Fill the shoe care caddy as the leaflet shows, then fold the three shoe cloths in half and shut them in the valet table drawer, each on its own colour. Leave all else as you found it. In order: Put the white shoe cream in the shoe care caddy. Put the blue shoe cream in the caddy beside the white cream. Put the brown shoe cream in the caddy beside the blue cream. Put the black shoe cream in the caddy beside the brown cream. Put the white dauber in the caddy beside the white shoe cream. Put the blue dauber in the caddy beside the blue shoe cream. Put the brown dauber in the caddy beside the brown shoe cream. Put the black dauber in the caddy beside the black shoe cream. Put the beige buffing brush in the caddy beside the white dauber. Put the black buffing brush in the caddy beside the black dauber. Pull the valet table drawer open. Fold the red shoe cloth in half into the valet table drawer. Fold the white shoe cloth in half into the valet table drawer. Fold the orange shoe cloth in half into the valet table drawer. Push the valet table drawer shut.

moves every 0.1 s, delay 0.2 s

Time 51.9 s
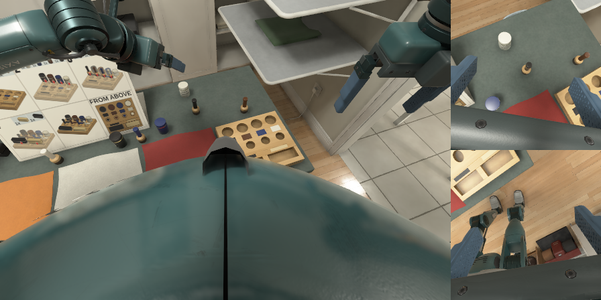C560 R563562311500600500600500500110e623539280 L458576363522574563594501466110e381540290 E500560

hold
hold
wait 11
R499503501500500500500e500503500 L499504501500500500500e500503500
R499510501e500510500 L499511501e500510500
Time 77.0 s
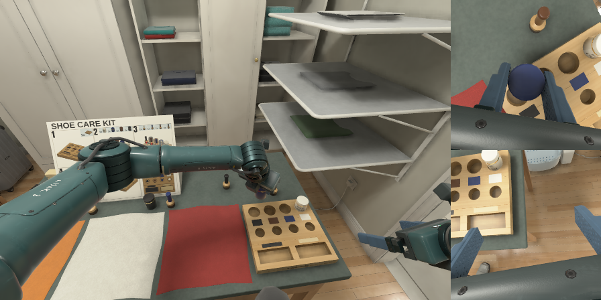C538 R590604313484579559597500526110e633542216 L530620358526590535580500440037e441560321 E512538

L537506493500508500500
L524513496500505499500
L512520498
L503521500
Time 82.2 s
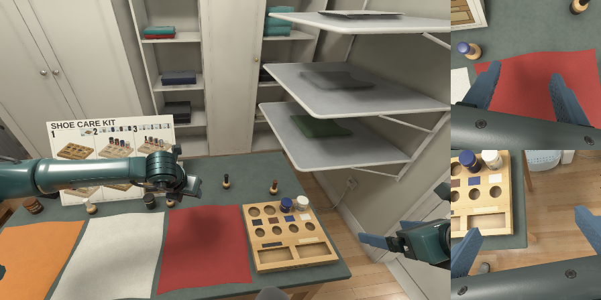C538 R590604313484579559597500526110e633542216 L467617351509590543598500480058e392555302 E512538

L451500500499489500500
L451499500500489500500
L450499500501489501497
L449500501501488501500
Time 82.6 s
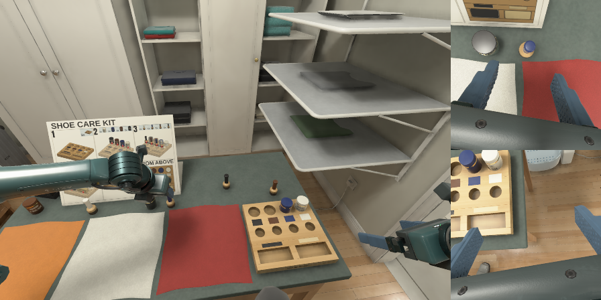C538 R590604313484579559597500526110e633542216 L444617350502590544600500495063e380550290 E512538

L448501501501487501500
L448501499501487501500
L448500499501487501500
L447500499501487501500
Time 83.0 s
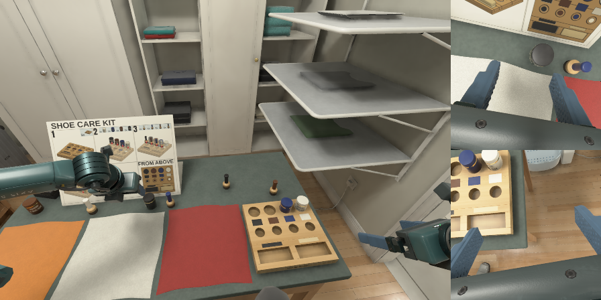C538 R590604313484579559597500526110e633542216 L422617350493589544599501514060e372545278 E512538

L447500499502487500500
L449501499502487500500
L448501499501487501500
L448500500501487501500
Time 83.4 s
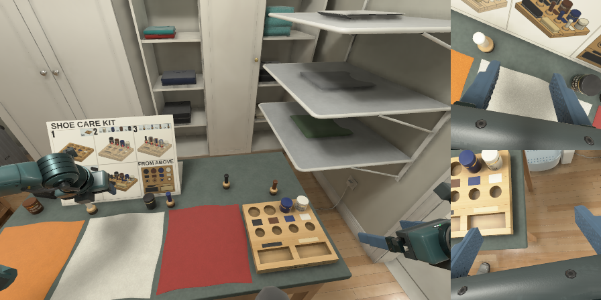C538 R590604313484579559597500526110e633542216 L399617350484588544594501533060e369540268 E512538

L448500499501487501500
L449501498502487501500
L449502499502487501500
L448503499501487501500
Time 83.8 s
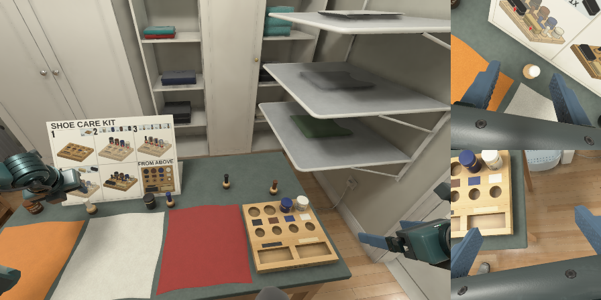C538 R590604313484579559597500526110e633542216 L376617349474588541586501551060e367537262 E512538

L449506500501487501500
L450509502501489501500
L454512504501493501500
L461514505
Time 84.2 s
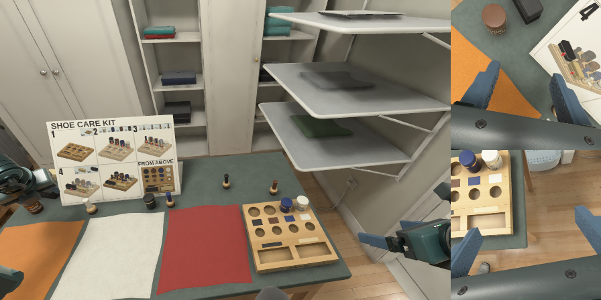C538 R590604313484579559597500526110e633542216 L353619349466586537574501567060e367536262 E512538

L471511505500500500500
L481508504
L491504502
L498501501
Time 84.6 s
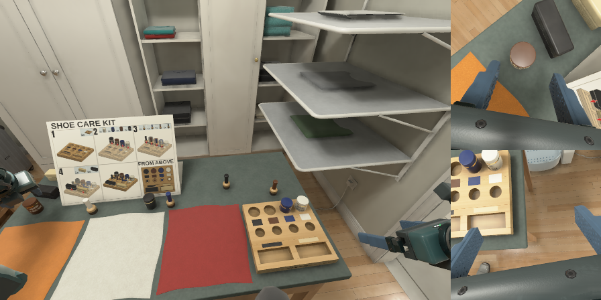C538 R590604313484579559597500526110e633542216 L336624351463586535570501571060e368540266 E512538

hold
hold
L497507503500500500503
L494515507500500500494
L493522509500500500494
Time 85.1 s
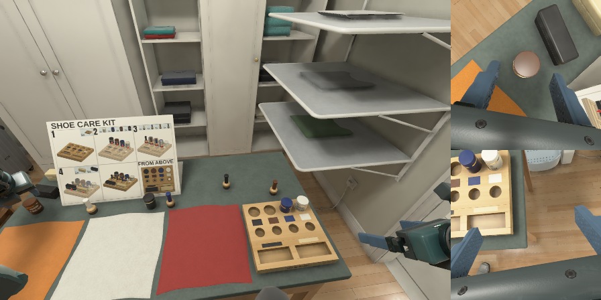C538 R590604313484579559597500526110e633542216 L334625351463586536570501571060e369541268 E512538

L492524510
L493520508
L495515506500500500497
L497508503
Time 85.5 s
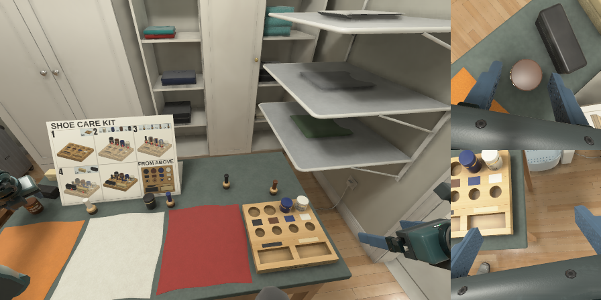C538 R590604313484579559597500526110e633542216 L331634355463586536570500571056e371547274 E512538

hold
hold
hold
hold
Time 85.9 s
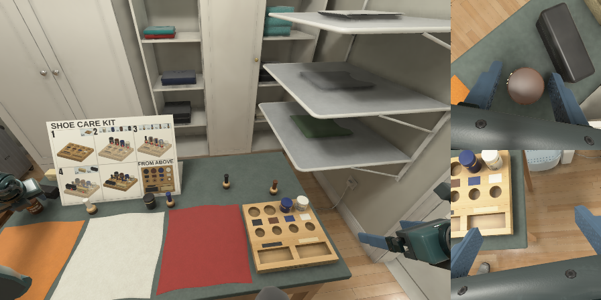C538 R590604313484579559597500526110e633542216 L329638356463586536570500571056e373551278 E512538

hold
hold
L500500500500500500494
hold
L500500500500500500494
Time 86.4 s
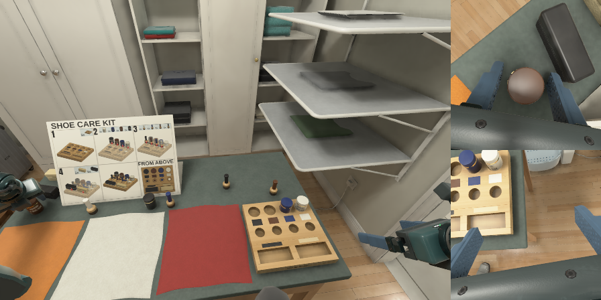C538 R590604313484579559597500526110e633542216 L329638356463586536570500571048e373551278 E512538

hold
L500500500500500500494
hold
L500500500500500500494
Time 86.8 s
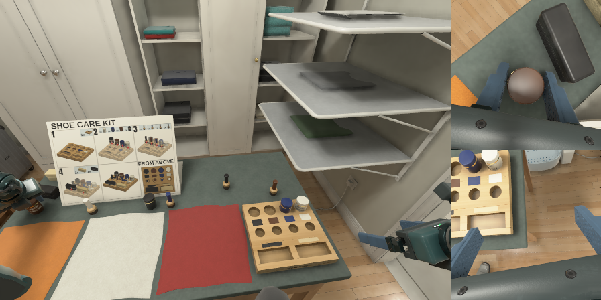C538 R590604313484579559597500526110e633542216 L329638356463586536570500571037e373551278 E512538

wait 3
L500492501
L500482501
L501469501
L505462501
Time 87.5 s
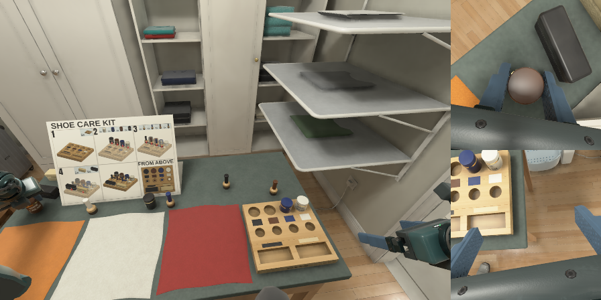C538 R590604313484579559597500526110e633542216 L329636357463586536570501571037e373550277 E512538

L517464499500503500500
L531472497500507500500
L542484494500509500500
L548494493500510500500
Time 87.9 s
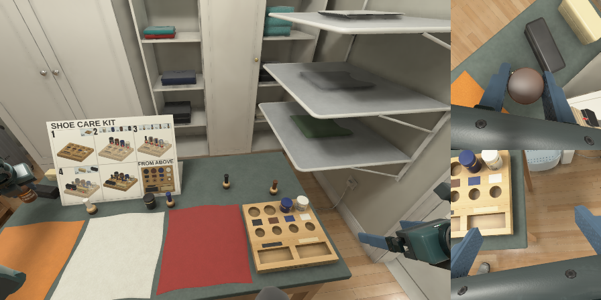C538 R590604313484579559597500526110e633542216 L335621356464586537573501569037e370543271 E512538

L551499494500510500500
L551499495500510499500
L551499494500511499500
L550499492500511500500
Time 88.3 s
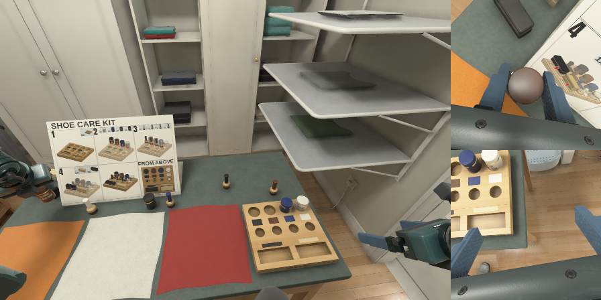C538 R590604313484579559597500526110e633542216 L355618354470586542582501557037e368537264 E512538

L549499493500510500500
L548498494500510499500
L549499494499510499500
L549499493499511500500
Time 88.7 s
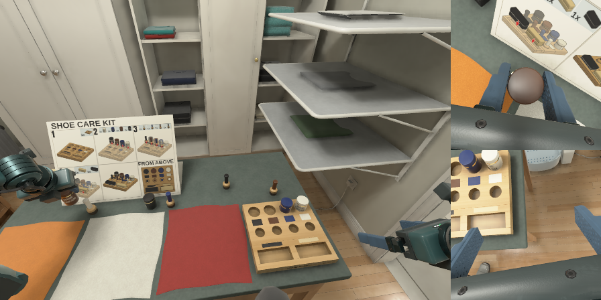C538 R590604313484579559597500526110e633542216 L377617351477586546590500544037e367536262 E512538

L549499493500511500500
L549499494500510500500
L551500495500510500500
L552500496500510500500
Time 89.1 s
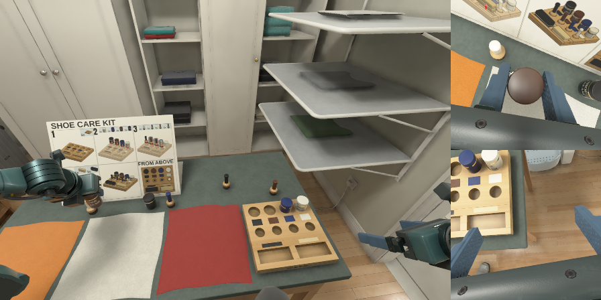C538 R590604313484579559597500526110e633542216 L399616348485586549596501529037e368538264 E512538

L553500497500510499500
L552499498500511499500e510514524
L550500499500511500500e513514527
L551500499500511500500
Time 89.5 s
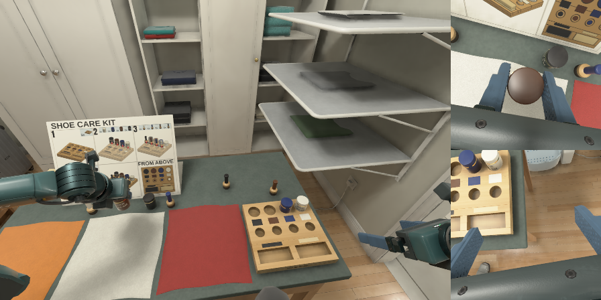C538 R590604313484579559597500526110e633542216 L421616347493586551599500514037e370544272 E512538

L550501500500511500500
L549501502500511500500
L550502502500510500500
L551502501500510499500
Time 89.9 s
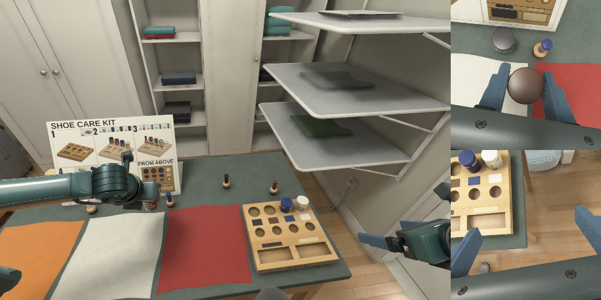C538 R590604313484579559597500526110e633542216 L444616347501586551600501497037e376551284 E512538

L550501502500511499500
L550501503500511500500
L550501503500511500500e532510527
L549501503500511500500
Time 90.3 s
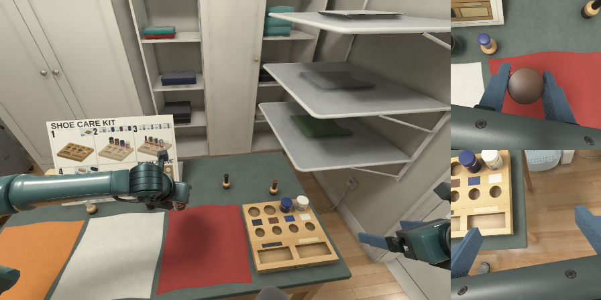C538 R590604313484579559597500526110e633542216 L466617348510586550598500481037e387558296 E512538

L550501504501511500500
L550502504501510499500
L551501504500510499500
L551500503500511500500
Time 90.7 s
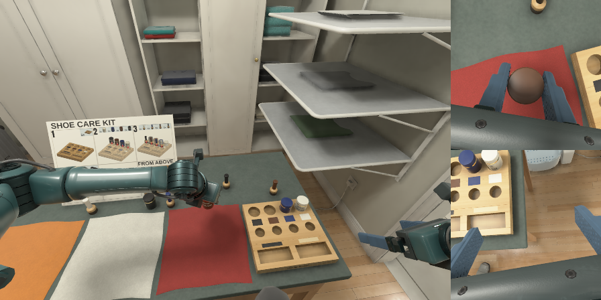C538 R590604313484579559597500526110e633542216 L488618350517586549594501465037e402563308 E512538

L550500504500511500500
L550501505500511500500
L550502504500511499500
L549502502500511499500
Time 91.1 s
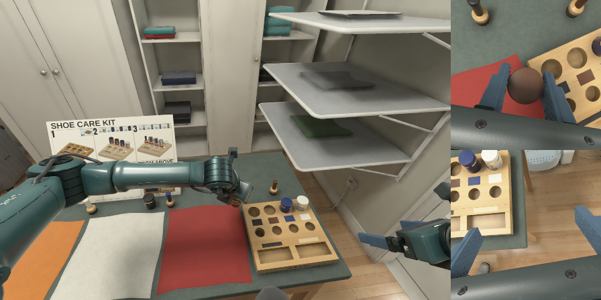C538 R590604313484579559597500526110e633542216 L510618352525586545587501451037e420565315 E512538

L545504501500510500500
L540507500500509500500
L526514500501506500500
L513521501
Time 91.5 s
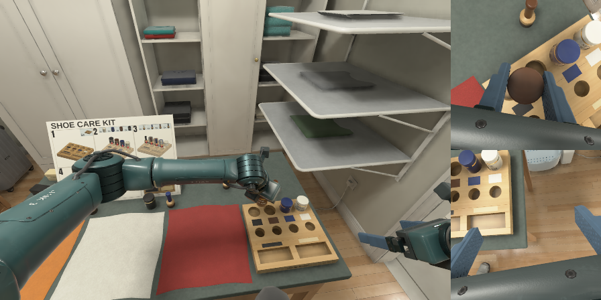C538 R590604313484579559597500526110e633542216 L531620353532586540578500438037e437566319 E512538

L504522501500500499500
L500517500
L499509499
hold
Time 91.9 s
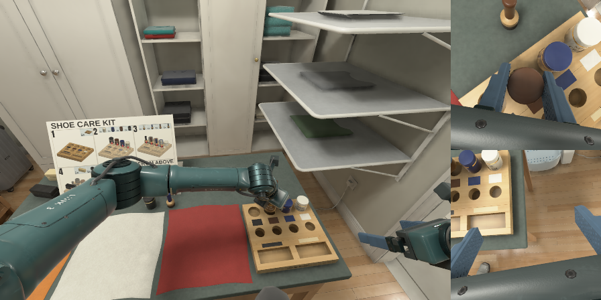C538 R590604313484579559597500526110e633542216 L536628353533586539576500435037e445569318 E512538

L500500500
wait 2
L501500502
L503501503
hold
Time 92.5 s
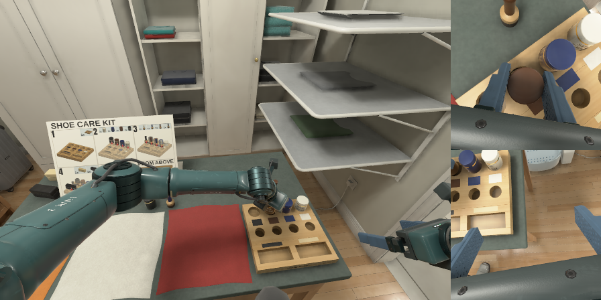C538 R590604313484579559597500526110e633542216 L536630353534586539576500435037e445570317 E512538

hold
hold
L499503500
L499507500
L500508499
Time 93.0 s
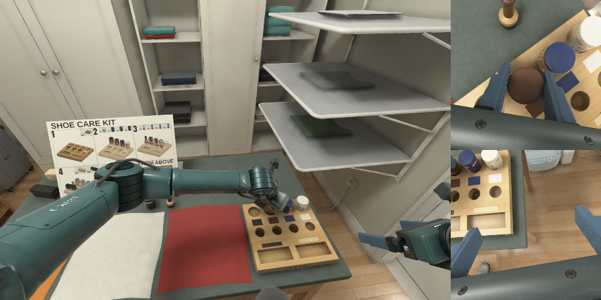C538 R590604313484579559597500526110e633542216 L537630354534586539576500435037e446570317 E512538

L500507499
L500506500
L500506500
L500504500
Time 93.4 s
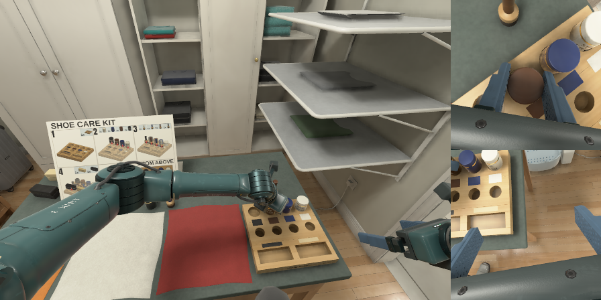C538 R590604313484579559597500526110e633542216 L537633354534586540576500435037e446571316 E512538

hold
hold
L500501500500500500514
L500501500500500500512
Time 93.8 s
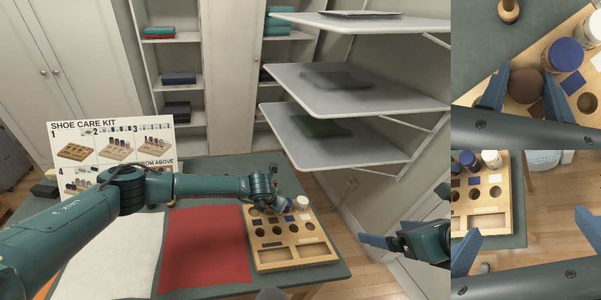C538 R590604313484579559597500526110e633542216 L537635354534585540576500435037e447572316 E512538

L500501500
hold
hold
hold
L498491499
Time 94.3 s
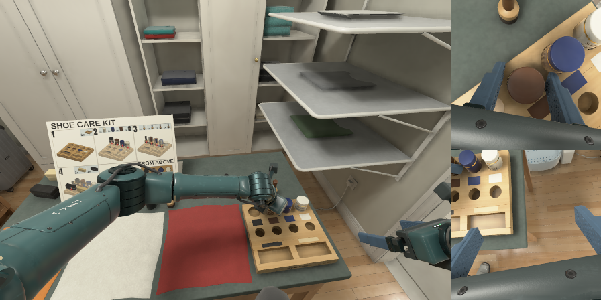C538 R590604313484579559597500526110e633542216 L537635354534586540576500435049e447572316 E512538

L496481497
L493473496
L489471496500499500504e486490504
L476477498499495501500e478493502
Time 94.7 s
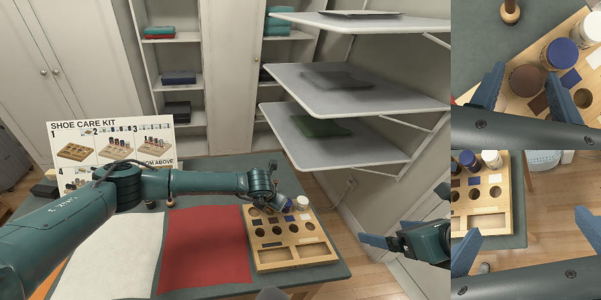C538 R590604313484579559597500526110e633542216 L536630353534585540576500435049e445570317 E512538

L463486500498491501500
L455493503498488500500
L450498503498486501500
L449500502497486501500
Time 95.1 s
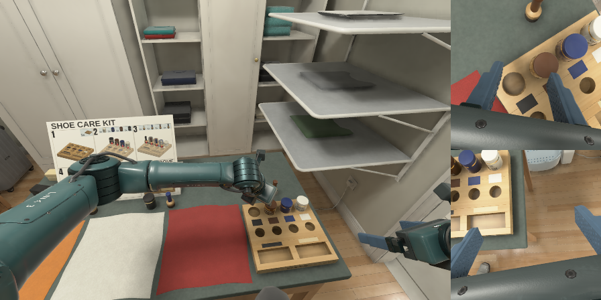C538 R590604313484579559597500526110e633542216 L523621352529586541582500443053e435567318 E512538

L448498503498486501500
L448498503498486501500
L449498502498486501505
L448498502497487501500
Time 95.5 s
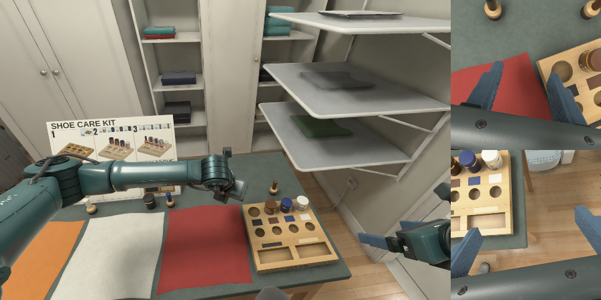C538 R590604313484579559597500526110e633542216 L501620353519588544592499461053e418565315 E512538

L446498503497486501500
L446498503498486501500
L447498502498486501500
L448498501498486501500
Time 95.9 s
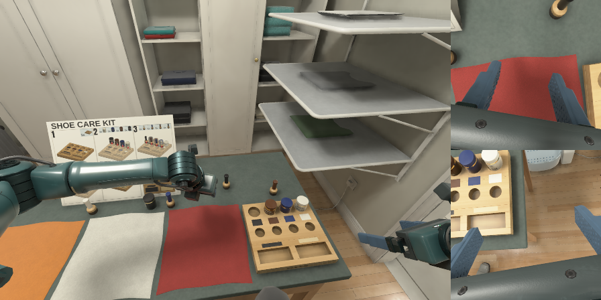C538 R590604313484579559597500526110e633542216 L477619354509590543598499481058e403562308 E512538

L448499502498487501500
L449502502498488501500
L450504501498490501500
L454509502499494500500
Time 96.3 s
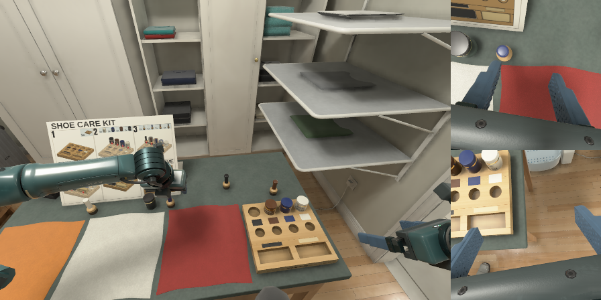C538 R590604313484579559597500526110e633542216 L454619355500591542600500502058e389557299 E512538

L459513503
L470512503
L480509502
L490504501
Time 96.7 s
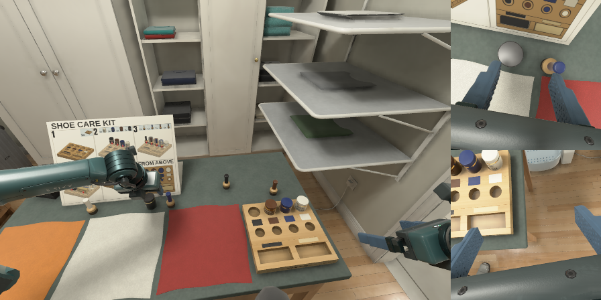C538 R590604313484579559597500526110e633542216 L435623355496591540600500509058e380553289 E512538

hold
hold
hold
L500508504500500501503
L499517508500500501496
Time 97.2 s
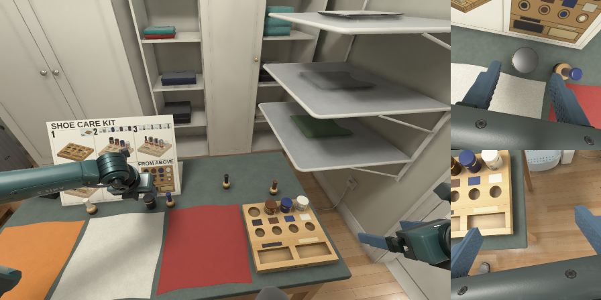C538 R590604313484579559597500526110e633542216 L431624356496591540600500509058e378552287 E512538

L499524510500500500500
L498526511500500499495
L498524510
L498518508
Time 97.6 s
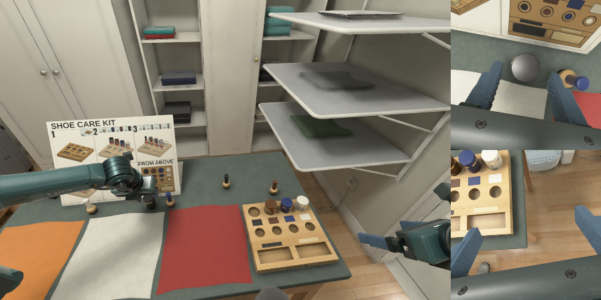C538 R590604313484579559597500526110e633542216 L431631359496591540600501509054e380555289 E512538

L499509504
L500503501
hold
hold
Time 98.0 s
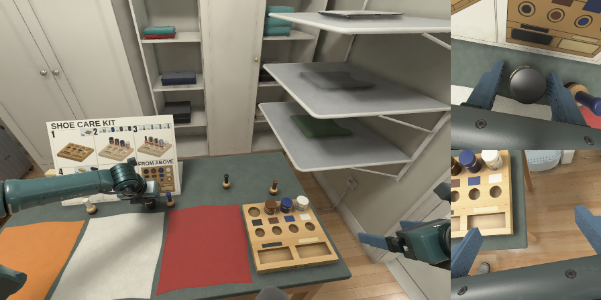C538 R590604313484579559597500526110e633542216 L430639362496591540600500509052e383559291 E512538

L500500500500500501494
hold
L500500500500500500494
L500500500500500499494
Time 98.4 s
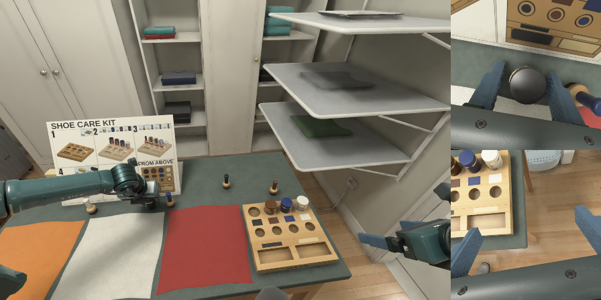C538 R590604313484579559597500526110e633542216 L430639362496591540600501509046e383559291 E512538

L500500500500500500494
L499500500500500500494
L500500500500500500494
hold
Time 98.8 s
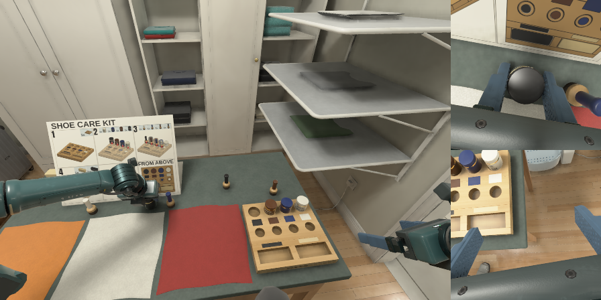C538 R590604313484579559597500526110e633542216 L430639362496591540600501509038e383559291 E512538

L500500500500500500494
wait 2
L500491500
L500481500
R500500500 L501470500
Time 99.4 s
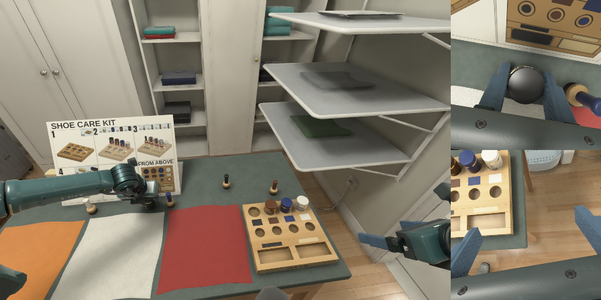C538 R590604313484579559597500526110e633542216 L430639362496591540600500509037e383559291 E512538

L503462501
L514462499500503500500
L527467497500506500500
L540481496500509500500
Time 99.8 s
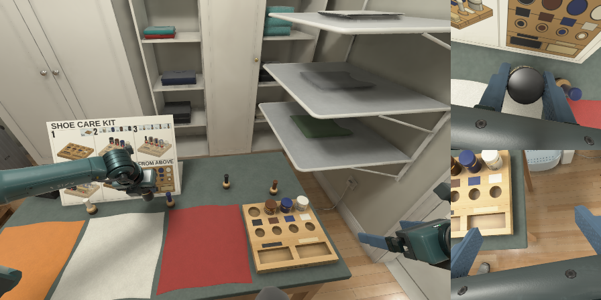C538 R590604313484579559597500526110e633542216 L431625362496591541600500509037e381555290 E512538

L547494496500510500500
L549501495500511500500
L549502495500511500500
L549502494500511500500
